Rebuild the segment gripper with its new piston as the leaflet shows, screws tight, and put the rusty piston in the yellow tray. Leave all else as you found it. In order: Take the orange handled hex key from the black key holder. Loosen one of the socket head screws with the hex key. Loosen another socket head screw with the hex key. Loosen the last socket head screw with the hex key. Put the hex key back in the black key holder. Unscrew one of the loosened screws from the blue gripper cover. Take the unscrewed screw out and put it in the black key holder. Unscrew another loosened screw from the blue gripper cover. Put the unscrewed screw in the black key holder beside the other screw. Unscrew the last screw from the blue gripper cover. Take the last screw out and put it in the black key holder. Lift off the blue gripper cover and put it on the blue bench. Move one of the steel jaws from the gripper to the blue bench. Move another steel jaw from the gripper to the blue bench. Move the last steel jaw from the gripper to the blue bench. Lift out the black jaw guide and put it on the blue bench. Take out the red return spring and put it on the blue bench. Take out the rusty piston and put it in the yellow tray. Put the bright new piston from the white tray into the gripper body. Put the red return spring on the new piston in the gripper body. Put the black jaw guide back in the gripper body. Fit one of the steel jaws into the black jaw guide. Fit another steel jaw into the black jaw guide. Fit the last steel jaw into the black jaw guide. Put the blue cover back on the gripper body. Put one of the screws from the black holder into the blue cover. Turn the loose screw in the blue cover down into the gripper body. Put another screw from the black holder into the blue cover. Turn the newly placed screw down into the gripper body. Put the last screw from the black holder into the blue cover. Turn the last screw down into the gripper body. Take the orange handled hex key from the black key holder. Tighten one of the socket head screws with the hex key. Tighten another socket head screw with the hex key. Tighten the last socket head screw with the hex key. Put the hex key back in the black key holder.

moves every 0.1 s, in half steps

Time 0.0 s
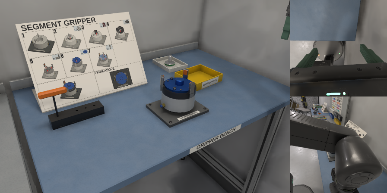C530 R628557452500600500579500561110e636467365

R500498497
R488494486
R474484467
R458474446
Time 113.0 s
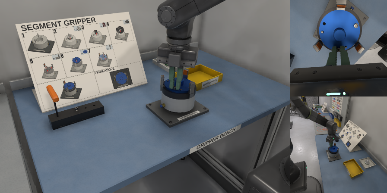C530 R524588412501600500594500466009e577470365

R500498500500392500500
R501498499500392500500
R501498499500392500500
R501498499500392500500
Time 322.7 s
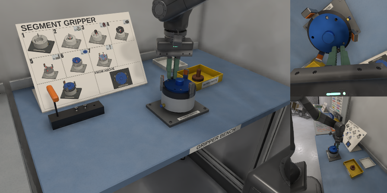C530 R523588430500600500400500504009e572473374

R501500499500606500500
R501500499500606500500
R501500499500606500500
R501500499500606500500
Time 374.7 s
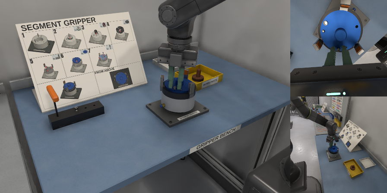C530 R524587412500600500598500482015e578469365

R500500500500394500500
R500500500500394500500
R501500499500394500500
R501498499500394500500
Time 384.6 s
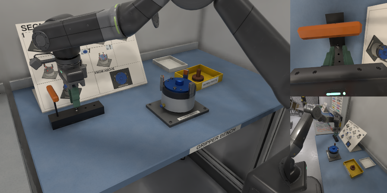C530 R446601407500600500447500585020e524507371

hold
hold
hold
R504496498
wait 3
R504512498
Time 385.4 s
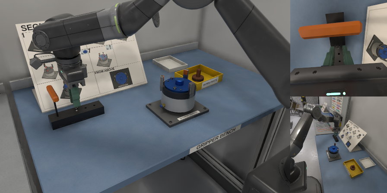C530 R446601407500600500447500585020e524507371

R506524497
R504522498
R503510500
R503502500
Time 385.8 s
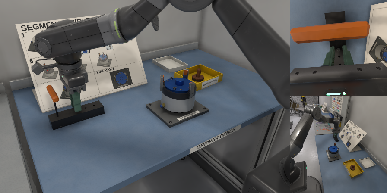C530 R446605407500600500447500585020e523508371

hold
hold
R503498500500500500480
hold
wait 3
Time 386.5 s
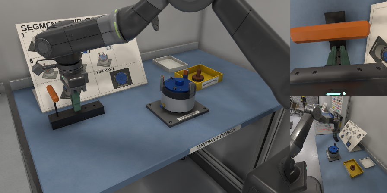C530 R446605407500600500447500585009e523508371

hold
R501486499
R503466500
R503452500
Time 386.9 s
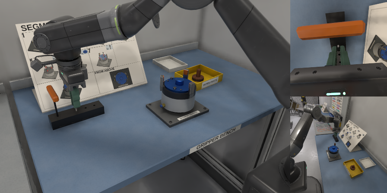C530 R446601407500600500447500585008e524507371

R501452501
R500464500
hold
R503496500
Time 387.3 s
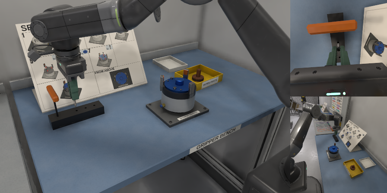C530 R446595407500600500447500585008e525505370

hold
hold
R514478497500490500500
R528460496500480500500
R554446504501472501500
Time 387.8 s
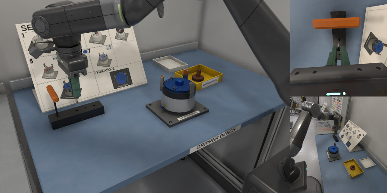C530 R448591407500600500441500581008e528502370

R578446511500464500500
R592448513500460500500
R598456513501460499500
R601462513501460499500
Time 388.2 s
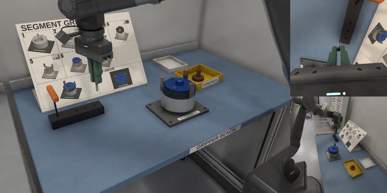C530 R467581410499600500421499561008e543488369

R602466514499460499500
R602468514499460499500
R602470514501460499500
R604474513501460499500
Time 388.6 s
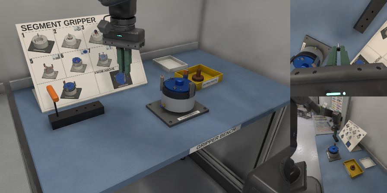C530 R488574413500600500406500535008e559477368

R604478513500460500500
R605478514500460500500
R605480514500460500500
R607486516501460499500
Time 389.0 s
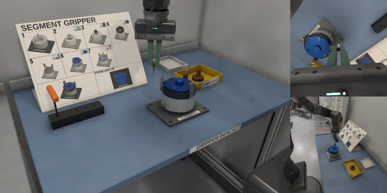C530 R507570416499600500400499509008e576470365

R607496516500460497500
R607504516500460497500
R601514516500460500500
R578528511500466500500
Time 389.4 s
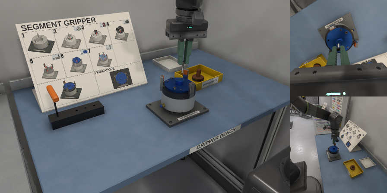C530 R530570420500600500402500479008e588467362

R551540507501474499500
R524540504501484499500
R507532501500492500500
R500518500
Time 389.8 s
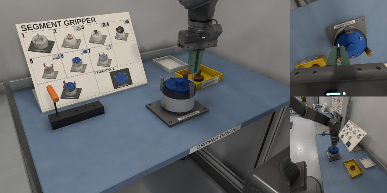C530 R539579421500600500407500462008e588467364

hold
hold
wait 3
R500500500
hold
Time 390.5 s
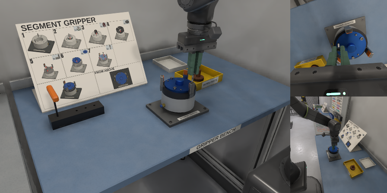C530 R539580421500600500407500462008e588467364

hold
hold
R500504500
R500508500500494500500
R500510500500460500500
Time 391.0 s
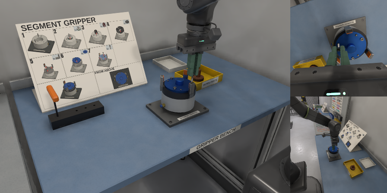C530 R539581421500600500410500457008e587467365

R500510500500432500500
R501506499500448500500
R501502499
hold
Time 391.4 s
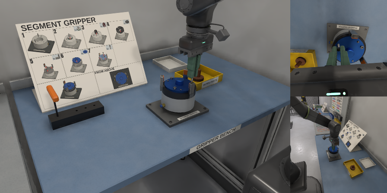C530 R539582421500600500426500432008e586467365

hold
R501510499
R503522497
R503526497
R501522499500506500500
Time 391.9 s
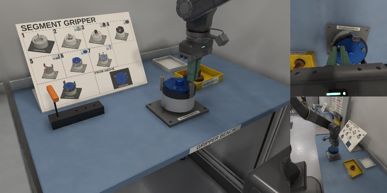C530 R539585421500600500426500433008e584468367

R500512500500544500500
R501502499500584500500
R501500499501602501500
R501500499501606501500
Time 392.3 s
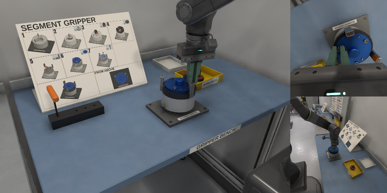C530 R539588421500600500403500477008e583468367

R501500499500606500500
R501500499500606500500
R501500499500606500500
R501500499499606501500
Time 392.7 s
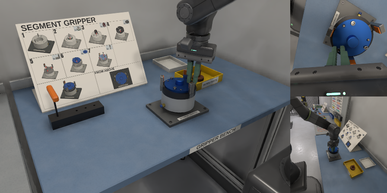C530 R539588421500600501415500553008e583468367

R501500499499606501500
R501500499500606500500
R501500499500606500500
R501502499500606500500
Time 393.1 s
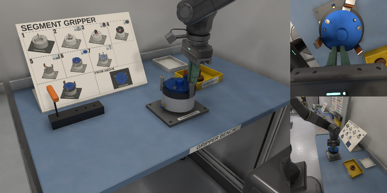C530 R539588421500600501478499598008e584468367

R501502499500606500500
R501502499499606501500
R501502499499606501500
R501502499500606500500
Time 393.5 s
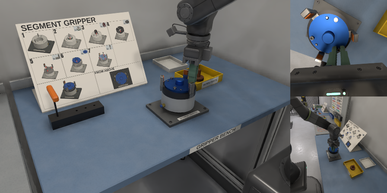C530 R539588421499600501554500584008e584468367

R501502499499606499500
R501502499499606501500
R501502499499606501500
R501502499500606500500
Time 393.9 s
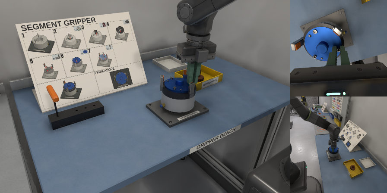C530 R539588421500600500598500521008e584468367

R501502499499606499500
R501502499500606500500
R500502497500606500500
R500502497500606500500
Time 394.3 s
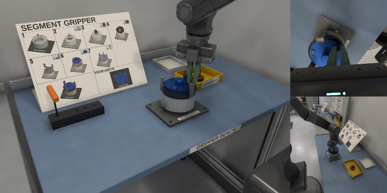C530 R539588421500600500584500445008e583468367

R500502497499606501500
R500500497499606501500
R500500500500606500500
R500502500500606500500
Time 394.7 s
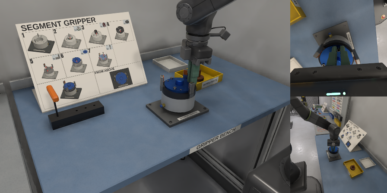C530 R539588421500600500520500402008e583468368

R501502499500604500500
R501502499500598500500
R501502499500562500500
R500502497500524500500
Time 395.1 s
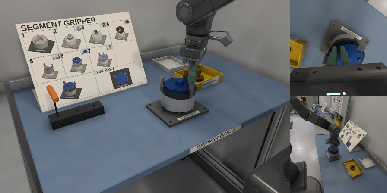C530 R539588421500600500457500410008e583468368

hold
hold
R501502499500498500515
R501502499500498500506
hold
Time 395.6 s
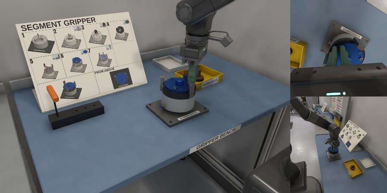C530 R539588421500600500455500411008e583468368

hold
hold
R500498500
R500498500500492500500
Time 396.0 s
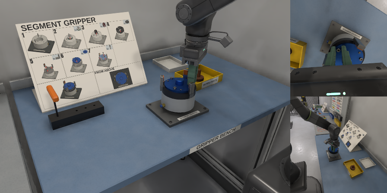C530 R539588421500600500456500410014e583468368

R501498499500456500500
R501498499499416501500
R501498499499398501500
R503498500501396501500
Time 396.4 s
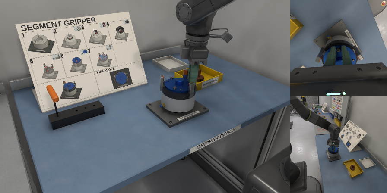C530 R539588421500600500514500401014e583468368

R503498500501394501500
R501498499500394500500
R500500500500394500500
R500500500500394500500
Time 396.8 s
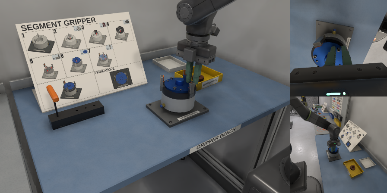C530 R539588421500600500580500440014e583468367

R501500501500394500500
R501500499500394500500
R501500499500394500500
R501498499500394500500
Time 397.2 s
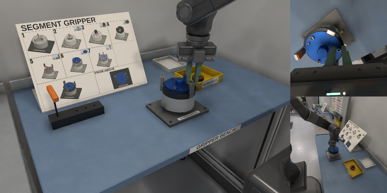C530 R539588421500600500599500515014e583468368

R503498500500394500500
R501500499500394500500
R501500499500394500500
R501498499500394500500
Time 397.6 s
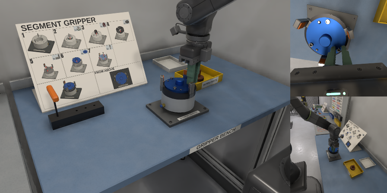C530 R539588421500600500559500581014e583468368

R501498499501394501500
R500498500501394501500
R501498501501394499500
R503500500501394499500
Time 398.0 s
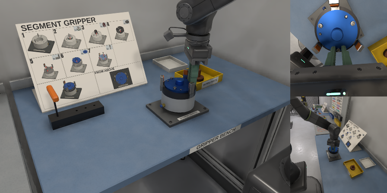C530 R539588421500600500494500600014e583468368

R501500499500394500500
R501498499500394500500
R500498500500394500500
R501500499500394500500
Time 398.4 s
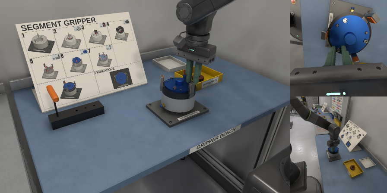C530 R539588421500600500419500558014e583468367

R501500499500396500500
R501500499500396500500
R500500500500394500500
R500500500500394500500
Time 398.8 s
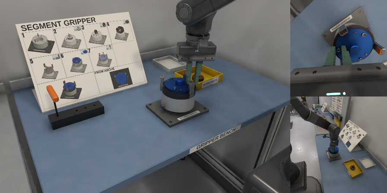C530 R539588421500600500401500484014e583468368

R503500500500394500500
R503500500500400500500
R500498500499438501500
R500498500499478501500
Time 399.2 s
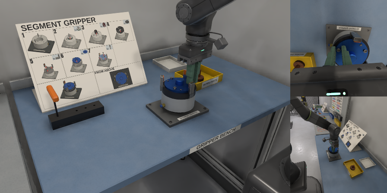C530 R539588421500600499426500433014e583468368

hold
hold
R501500499501500501485
hold
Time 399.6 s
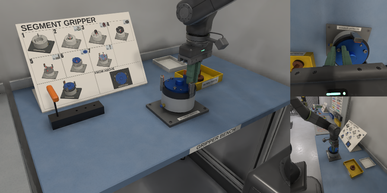C530 R539588421499600500426500432014e583468368

hold
hold
hold
hold
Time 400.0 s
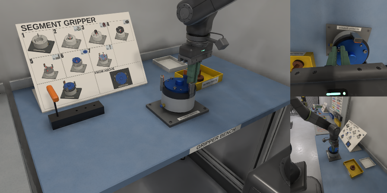C530 R539588421499600500426500432009e583468368

R501498499500508500500
R501498499500544500500
R501498499500582500500
R501498499499602499500
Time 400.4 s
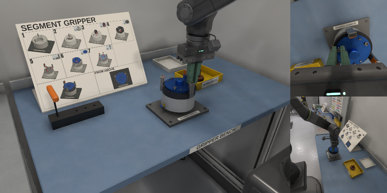C530 R539588421499600500405500468009e583468367

R501500499499606499500
R501500499500606500500
R501500499500606500500
R501500499500606500500
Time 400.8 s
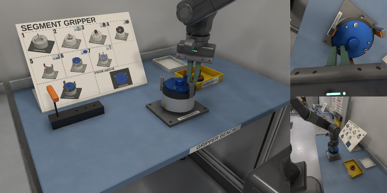C530 R539588421500600500411500545009e583468368

R501500499500606500500
R501498499500606500500
R501498499500606500500
R500498500500606500500
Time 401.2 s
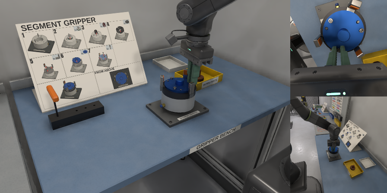C530 R539588421500600500469500595009e583468368

R500498500500606500500
R500498500500606500500
R500498500500606500500
R501498499500606500500
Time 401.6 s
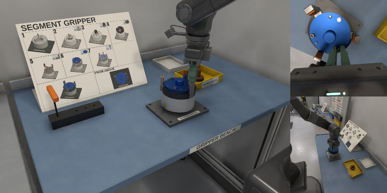C530 R539588421500600500545500589009e583468368

R501498499501606501500
R501498499501606501500
R500498500500606500500
R501498499499606501500
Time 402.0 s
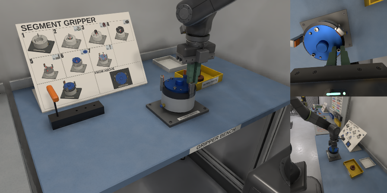C530 R539588421501600500595499531009e583468368

R501498499499606501500
R501498499500606500500
R501498499500606500500
R500498500500606500500
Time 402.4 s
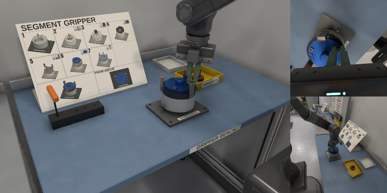C530 R539588421500600500589500454009e583468368

R500498500500606500500
R501498499500604500500
R501498499501604501500
R501498499501606501500
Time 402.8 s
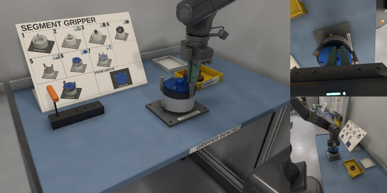C530 R539588421500600500540500408009e583468368

R501498499500606500500
R501500499500606500500
R501500499500600500500
R501500499500562500500
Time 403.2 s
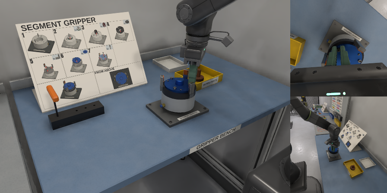C530 R539588421500600500459500409009e583468368

R501500499500522500500
hold
hold
R501498499500500500514
R501498499500500500506
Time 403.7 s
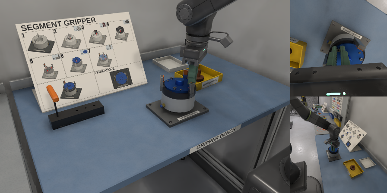C530 R539588421500600500455500411009e583468368

hold
hold
R500500500
hold
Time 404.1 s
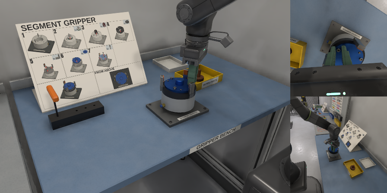C530 R539588421500600500455500411015e583468368

R501500499500492500500
R501498499500456500500
R501496499500418500500
R501496499500398500500
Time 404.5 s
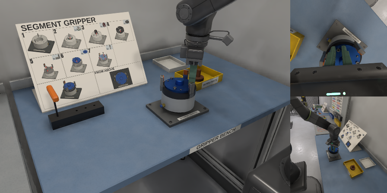C530 R539588421500600500485500401015e583468367

R501498499500394500500
R503500500500394500500
R503500500500394500500
R501500499500394500500
